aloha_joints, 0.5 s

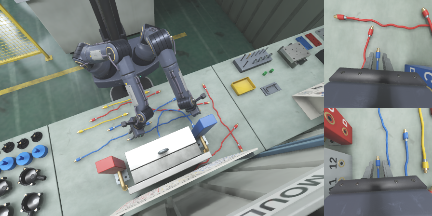R joints -46 70 -45 79 -7 55 114, 546 -124 60, 8 -50 -86, -100 -4 -6, 26. L joints -24 58 -39 84 -24 47 106, 551 314 59, 2 50 -87, 100 -3 0, 26. Torso joints 510. Base. Camera 821 -54 1019, -35 16 -92, 39 92 1
[-0.412, 1.013, -0.687, 1.461, -0.426, 0.819, 1.847, 0.24, -0.807, 1.229, -0.785, 1.375, -0.129, 0.957, 1.991, 0.24, 0.510, 0.000, 0.000, 0.000]

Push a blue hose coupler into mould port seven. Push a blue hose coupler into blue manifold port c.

[-0.408, 1.023, -0.690, 1.450, -0.415, 0.835, 1.864, 0.24, -0.804, 1.240, -0.788, 1.367, -0.121, 0.967, 2.008, 0.24, 0.510, 0.000, 0.000, 0.000]
